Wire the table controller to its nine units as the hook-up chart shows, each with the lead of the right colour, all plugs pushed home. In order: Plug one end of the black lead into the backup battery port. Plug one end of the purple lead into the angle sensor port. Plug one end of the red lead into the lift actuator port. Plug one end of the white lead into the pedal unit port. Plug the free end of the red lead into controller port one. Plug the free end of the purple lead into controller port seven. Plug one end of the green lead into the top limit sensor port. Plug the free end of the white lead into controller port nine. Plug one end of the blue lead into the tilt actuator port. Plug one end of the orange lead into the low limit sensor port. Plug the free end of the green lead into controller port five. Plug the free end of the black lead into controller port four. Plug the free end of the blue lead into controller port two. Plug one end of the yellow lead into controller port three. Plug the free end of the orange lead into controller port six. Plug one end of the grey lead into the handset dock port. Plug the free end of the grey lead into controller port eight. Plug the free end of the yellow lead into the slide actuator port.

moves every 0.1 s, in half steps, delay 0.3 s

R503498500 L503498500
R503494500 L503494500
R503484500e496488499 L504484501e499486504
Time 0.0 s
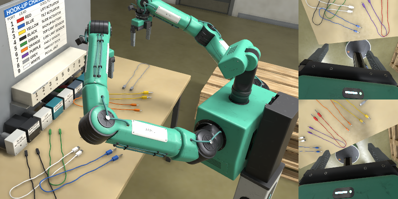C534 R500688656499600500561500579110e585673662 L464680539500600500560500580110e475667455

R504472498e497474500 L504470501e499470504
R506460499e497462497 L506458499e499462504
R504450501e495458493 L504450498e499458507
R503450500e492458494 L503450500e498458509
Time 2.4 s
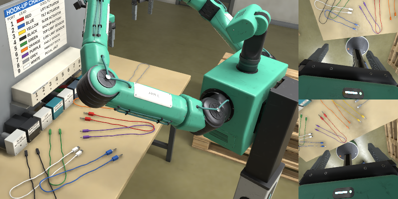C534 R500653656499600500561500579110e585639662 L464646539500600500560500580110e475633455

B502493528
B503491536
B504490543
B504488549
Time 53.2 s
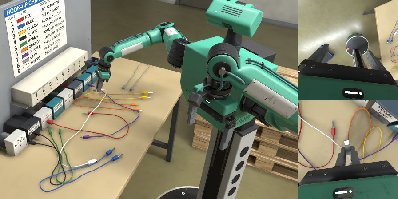C534 R445767657479597492468500595015e538692703 L549646427500600500438500579110e632633416

R453544539502556501500e453514488
R456542531502548501500e447510485
R465534523502532501500
R473524514500518503500
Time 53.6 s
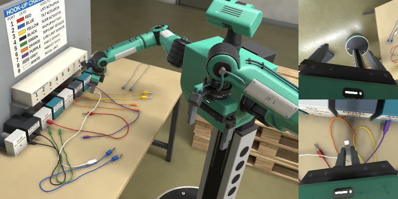C534 R434777668477597502514501599015e531696702 L549646427500600500438500579110e632633416

R484514507499508502500
R491508505
R496502502500500500500
hold
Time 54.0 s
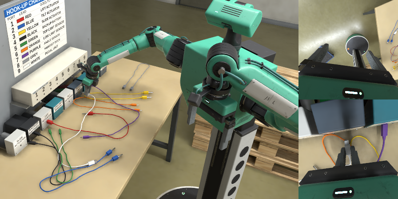C534 R426785673478597508535501594015e521697699 L548646427500600500438500579110e632633416

hold
hold
hold
hold
R504496498
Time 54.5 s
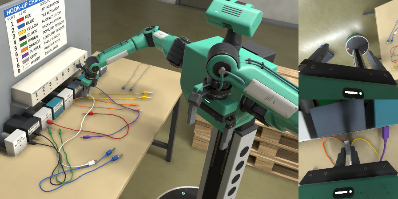C534 R425785673478597507536501593015e519697698 L549646427500600500438500579110e632633416

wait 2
R503498500
hold
R499498502
R494496501500502500500
R492496501
R490496502499500502500
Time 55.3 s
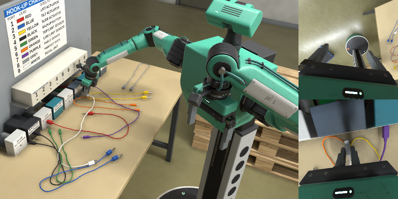C534 R425785673478597508536501593015e519697698 L549646427500600500438500579110e632633416

R490496502497500500500
R492496504
R491498505
R491498505
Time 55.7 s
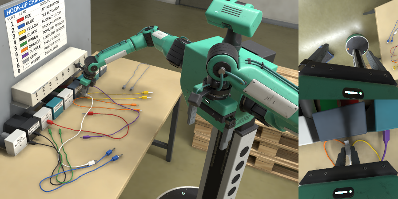C534 R423785673478597507536502593015e517697698 L549646427500600500438500579110e632633416

R488496505
R481496508e482502493
R480498509
R485498509
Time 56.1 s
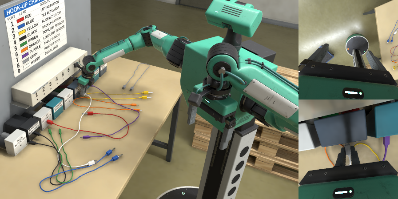C534 R420785674478597506536502593015e515696697 L549646427500600500438500579110e632633416

R489498507
hold
R496498505
R502498501
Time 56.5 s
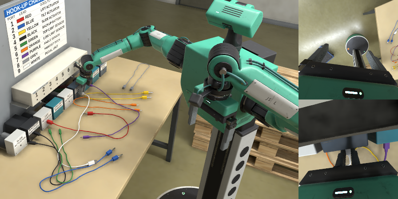C534 R418785675479598506536502593015e512696696 L549646426500600500438500579110e632633416

R506498499
hold
hold
hold
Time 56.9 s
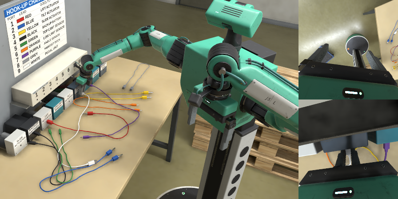C534 R418785675478597506536502593015e513696696 L549646426500600500438500579110e632633416

R504496501500500500515
R504496501500500500513
hold
R503498500
R504496498
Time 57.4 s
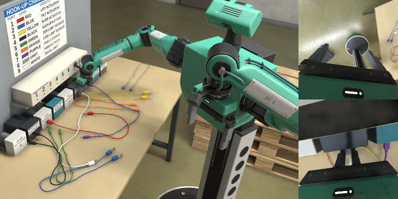C534 R418785675478597506536502593028e513696697 L549646427500600500438500579110e632633416

R509478495
R520458491502498501500
R532442474502488504500e541502513
R541438453502478504500e548506514
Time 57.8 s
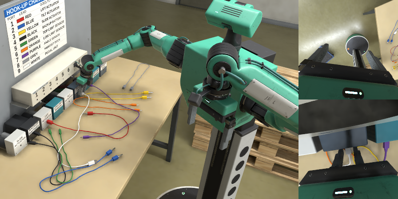C534 R419784675478597506536502593028e513696697 L549646427500600500438500579110e632633416

R543458432502470507500e534500509
R541486412504466508504e516496505
R539506405502464507500e502498501
R538516407501464508500e493494499
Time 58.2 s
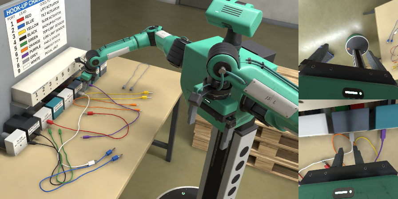C534 R427772665473596504522502598028e524696700 L549646427500600500438500579110e632633416

R537526414501466508500e474468500
R534532424499470507500e450444495
R527532445499480504500e445446491
R519524464499490502500e456464490
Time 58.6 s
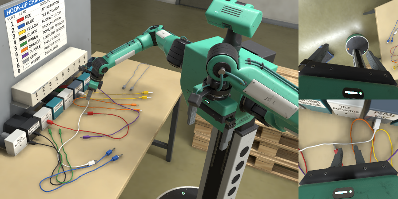C534 R434775647467594499498500600032e524696700 L549646426500600500438500579110e632633416

R508512484e475484493
R504502495
hold
hold
